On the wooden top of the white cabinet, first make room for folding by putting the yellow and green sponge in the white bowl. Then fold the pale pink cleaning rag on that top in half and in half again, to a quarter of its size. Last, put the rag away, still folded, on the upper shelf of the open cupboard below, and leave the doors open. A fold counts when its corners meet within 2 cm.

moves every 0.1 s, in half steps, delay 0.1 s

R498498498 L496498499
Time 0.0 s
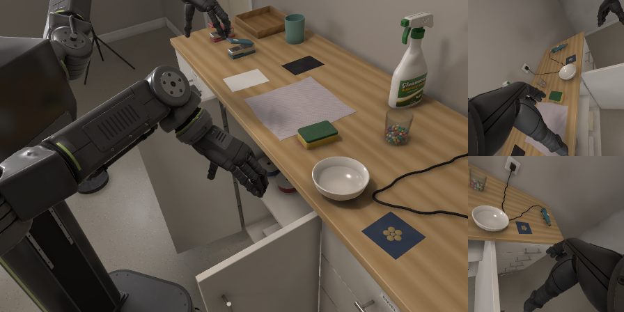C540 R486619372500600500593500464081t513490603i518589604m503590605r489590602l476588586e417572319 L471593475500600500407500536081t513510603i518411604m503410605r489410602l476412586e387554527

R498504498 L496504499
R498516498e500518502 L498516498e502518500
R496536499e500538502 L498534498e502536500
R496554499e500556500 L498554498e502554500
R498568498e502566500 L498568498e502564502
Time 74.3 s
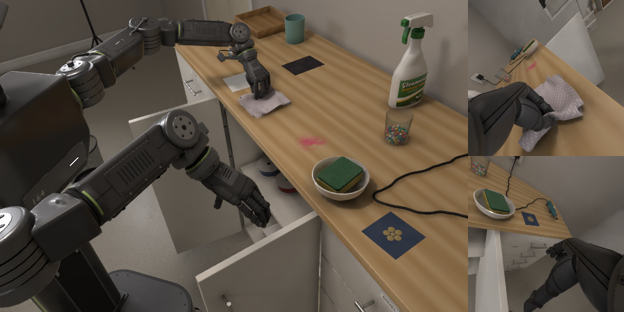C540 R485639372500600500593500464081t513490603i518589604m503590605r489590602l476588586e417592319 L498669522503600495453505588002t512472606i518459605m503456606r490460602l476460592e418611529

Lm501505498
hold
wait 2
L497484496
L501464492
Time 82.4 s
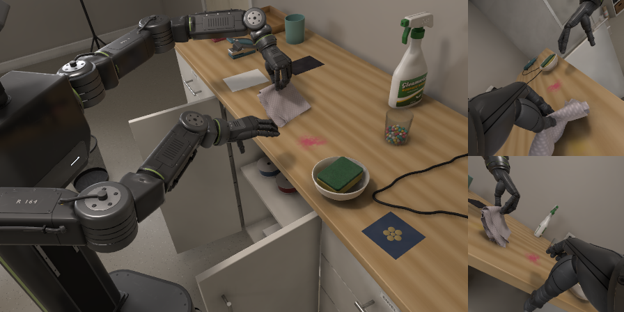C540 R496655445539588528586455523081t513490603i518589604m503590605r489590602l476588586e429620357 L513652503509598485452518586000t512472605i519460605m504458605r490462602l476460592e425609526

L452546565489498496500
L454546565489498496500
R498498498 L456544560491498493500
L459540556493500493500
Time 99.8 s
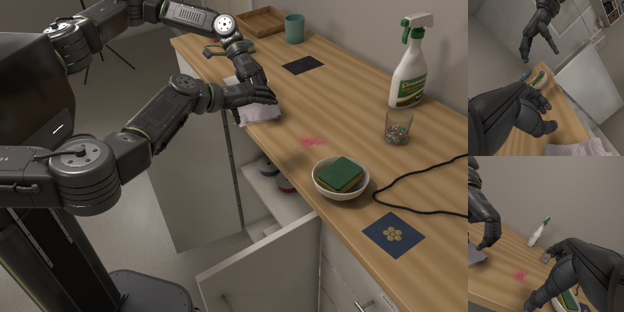C540 R496631445539588528586455523081t513490603i518589604m503590605r489590602l476588586e429596356 L493646485510598482456521587020t513477604i518445605m503444605r490444602l477442592e412588531

R498496498
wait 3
L496500501500498500500
L496504501500494500500
L496510501500488500500
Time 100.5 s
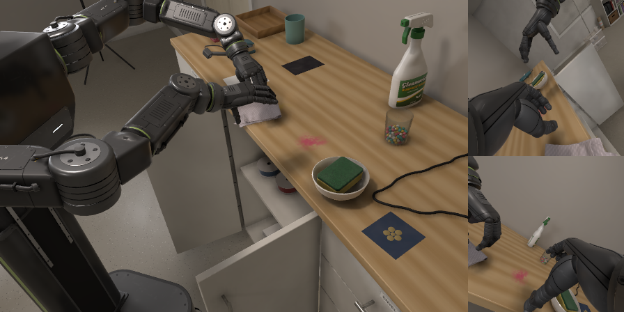C540 R496631445539588528586455523081t513490603i518589604m503590605r489590602l476588586e429596356 L493646485510598482456521587020t513477604i518445605m503444605r490444602l477442592e412588531

L496516503500482500500e492494503
L495522505500474500500e490488504
Re501498504 L493526507500468498500e489480504
L492528510500462498500e487476504
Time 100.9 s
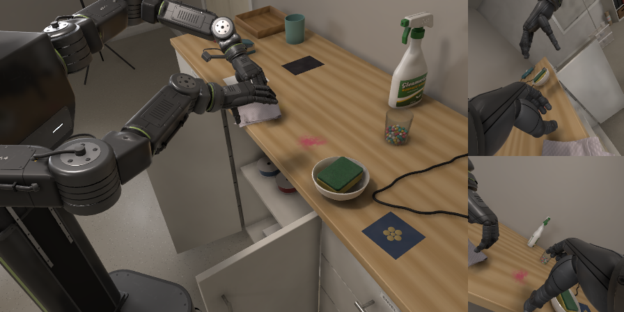C540 R496631445539588528586455523081t513490603i518589604m503590605r489590602l476588586e429596356 L493648485511598482449521583020t513477604i518445605m503444605r490444602l477442592e411587532

Re501498504 L490530512499458496500e488468502
L489528516499456496500e490460500
L487526517499454494500e496456499
L485522517501452492500e499450496
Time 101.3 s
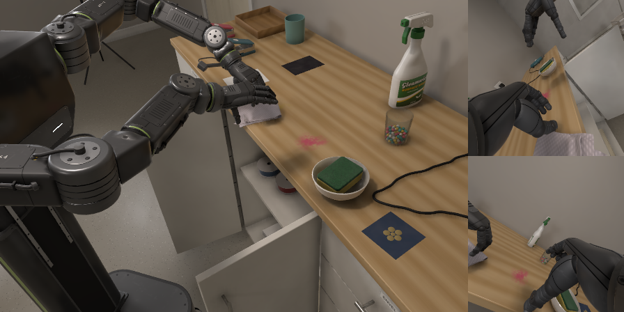C540 R496631445539588528586455523081t513490603i518589604m503590605r489590602l476588586e429596356 L492653488516598485431522569020t513477604i518445605m503444605r490444602l477442592e408581532

L480518516500452490500
L478514514500454488500
L475510508498456488500e516446489
L474506504498460486500e529448483
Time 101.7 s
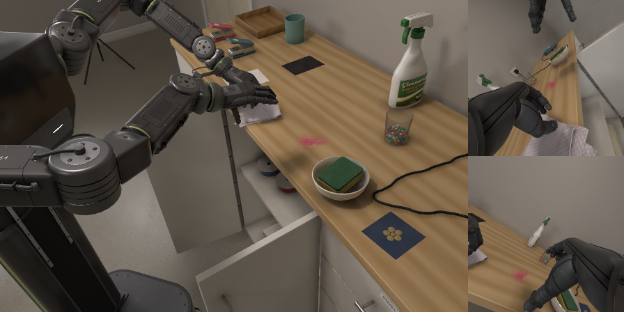C540 R496631445539588528586455523081t513490603i518589604m503590605r489590602l476588586e429596356 L491656490523597489419525552020t513477604i518445605m503444605r490444602l477442592e408575532

L473504499496464487500e533450482
L470502493496468487500e539456479
L469500487494472487500e545464476
L469498483494476487500e545470476
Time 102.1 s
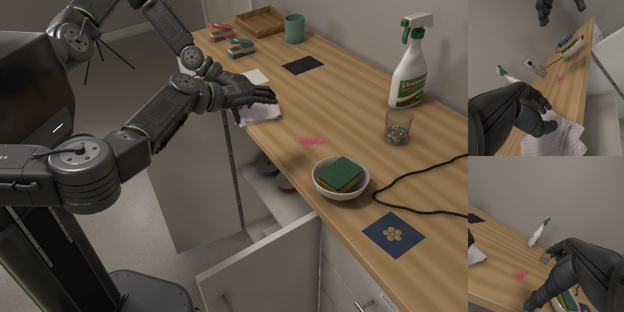C540 R496631445539588528586455523081t513490603i518589604m503590605r489590602l476588586e429595357 L487657491532594493411533533020t513477604i518445605m503444605r490444602l477442592e414565528

L470500481492478489500e547476476
L472498480492482489500e545484476
L475500482492486491500e541490479
L477498482493490493500e533496482
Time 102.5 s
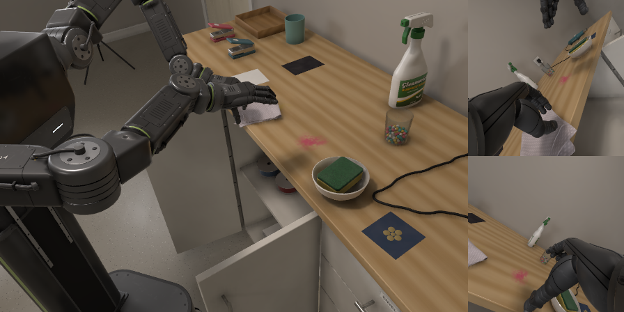C540 R496631445539588528586455523081t513490603i518589604m503590605r489590602l476588586e429596357 L483657488539592494410539521020t513477604i518445605m503444605r490444602l477442592e420562525

L479500485495492495500e526498487
Le519500491
L491498495498498498500
hold
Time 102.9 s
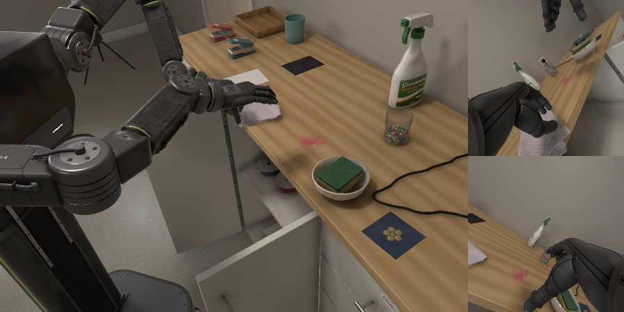C540 R496631445539588528586455523081t513490603i518589604m503590605r489590602l476588586e429595357 L481657486541591493411542516020t513477604i518445605m503444605r490444602l477442592e424561523

hold
hold
hold
hold
Le480514514
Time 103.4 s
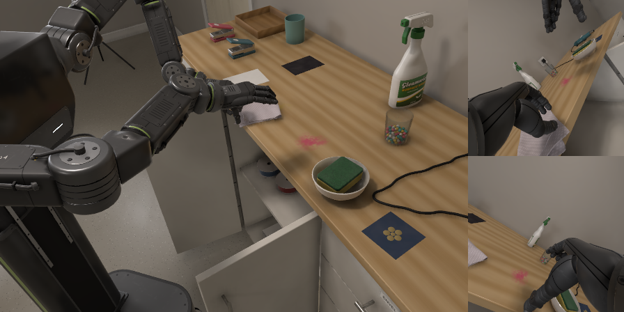C540 R496631445539588528586455523081t513490603i518589604m503590605r489590602l476588586e429596357 L481657486541591492411542516020t513477604i518445605m503444605r490444602l477442592e424561523

Le464524525
Le449534533
Le449538531
Le448538529
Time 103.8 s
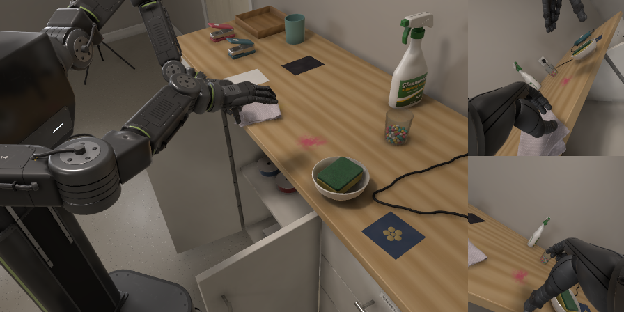C540 R496631445539588528586455523081t513490603i518589604m503590605r489590602l476588586e429595357 L481657486541591492411542516020t513477604i518445605m503444605r490444602l477442592e418564527

Le450538527
Le455538522
Le457538520
Le458538517
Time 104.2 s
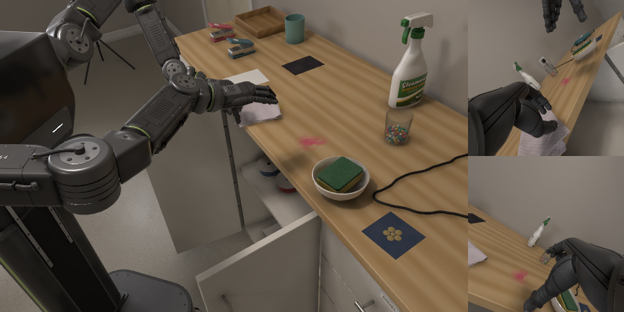C540 R496631445539588528586455523081t513490603i518589604m503590605r489590602l476588586e429595357 L481657486541591492411542516020t513477604i518445605m503444605r490444602l477442592e412568530

Le458540515
Le456538516
Le456542514
Le457544511
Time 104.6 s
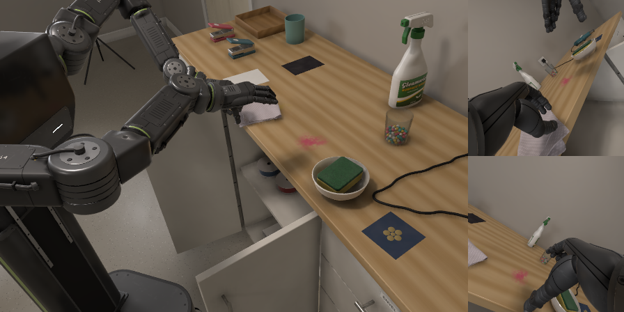C540 R496631445539588528586455523081t513490603i518589604m503590605r489590602l476588586e429596357 L480657486541591492411542516020t513477604i518445605m503444605r490444602l477442592e406574532

Le457548510
Le459548507
Re501502506 Le454552506
Le452556502
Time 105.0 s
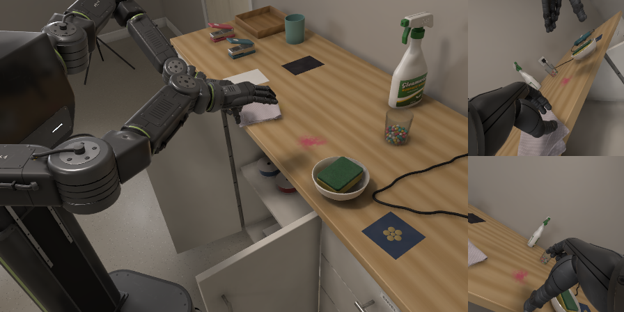C540 R496631445539588528586455523081t513490603i518589604m503590605r489590602l476588586e429596357 L480657486541591493411542516020t513477604i518445605m503444605r490444602l477442592e397582534

Le451560500
L497498496e461552499
hold
hold
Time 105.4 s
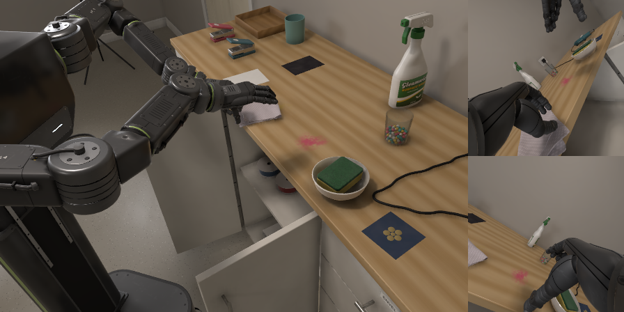C540 R496631445539588528586455523081t513490603i518589604m503590605r489590602l476588586e429596357 L481657486541591492411542516020t513477604i518445605m503444605r490444602l477442592e391590534

hold
hold
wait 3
L498496502504498499500
L501494508506498499500e510488500
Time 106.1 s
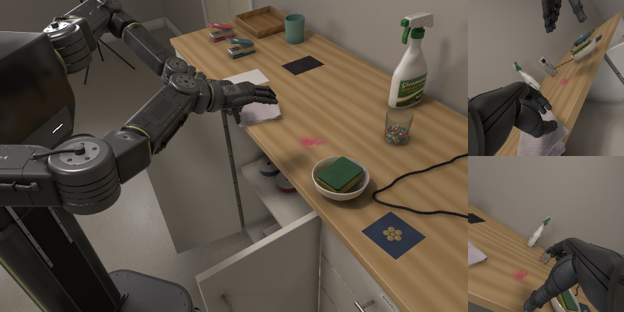C540 R496631445539588528586455523081t513490603i518589604m503590605r489590602l476588586e429596357 L481657486541591492411542516020t513477604i518445605m503444605r490444602l477442592e390591534

L504492511510498498500e518478501
L507490515514498498500e523470502
L509488517516498497500e533464500
Re501498504 L513486514519498495500e540458499
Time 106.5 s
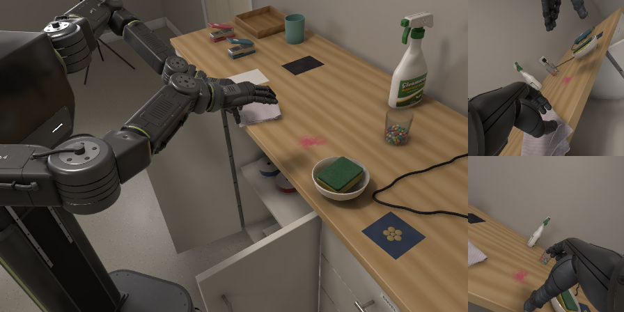C540 R496631445539588528586455523081t513490603i518589604m503590605r489590602l476588586e429596357 L481656488542591497411542517020t513477604i518445605m503444605r490444602l477442592e393587534

L516486507519500495500e550456495
L518488499519502493500e559460492
L520492486517502493500e567462490
L520496474515504491500e571472488
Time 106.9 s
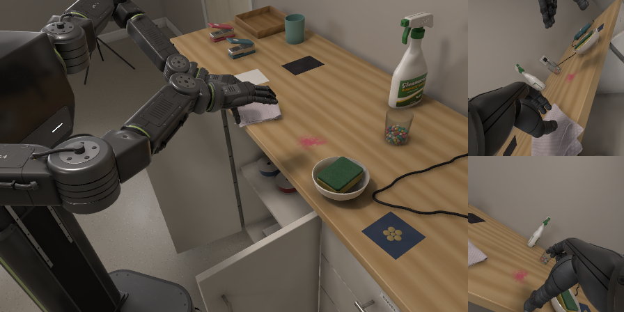C540 R496631445539588528586455523081t513490603i518589604m503590605r489590602l476588586e429595357 L484655490544590505412542521020t513477604i518445605m503444605r490444602l477442592e398582534

L518502462510504490500e578484482
L514508451504504489500e574496483
L508516440498504488500e574510481
L503522435492502489500e570524480
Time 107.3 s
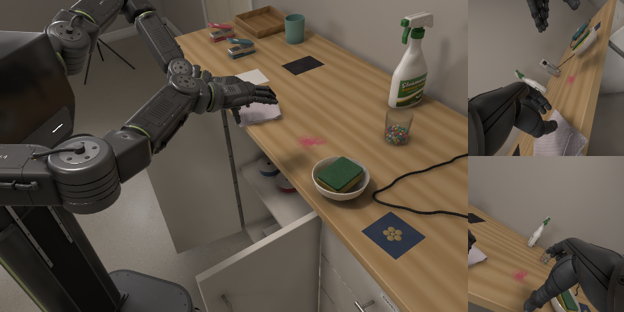C540 R496631445539588528586455523081t513490603i518589604m503590605r489590602l476588586e429595357 L487655485549587510415545526020t513477604i518445605m503444605r490444602l477442592e412578531

Re498508502 L495528434486500490500e559536480
Re498508500 L487530437482496491500e550546483
L480532445480494491500e536554488
L474530454478490492500e525558490
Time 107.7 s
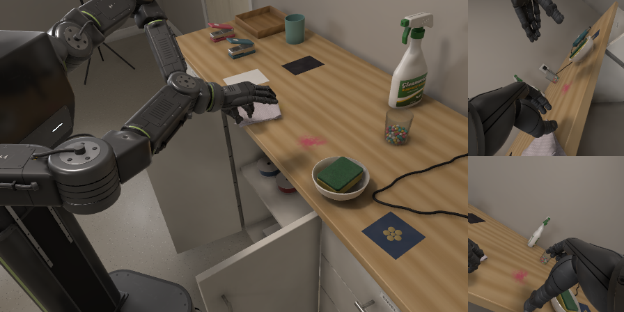C540 R496631445539588528586455523081t513490603i518589604m503590605r489590602l476588586e429596357 L488658476553585505417550523020t513477604i518445605m503444605r490444602l477442592e419582529

L471530464476486492500
L470526477476482492500
L469524487479482494500e497550496
L469520497481480493500e486544502
